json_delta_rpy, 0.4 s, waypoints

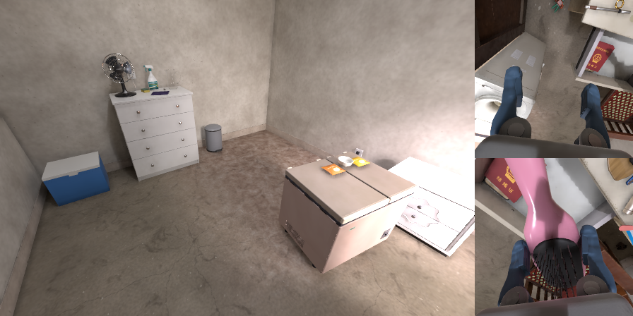R 381 -169 869, 0 0 -100, 87 -50 0, 61. L 411 148 998, 0 0 -100, 0 -100 0, 72. Base. Camera -429 -622 1457, -72 47 -51, 54 84 0

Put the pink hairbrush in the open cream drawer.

{"right": {"position": {"x": -0.1, "y": 0.0, "z": -44.1}, "grip": 0.63}, "left": {"position": {"x": -0.1, "y": 0.0, "z": -43.7}}, "base": {"forward": -0.1, "left": 0.0, "turn_left": 0.0}}
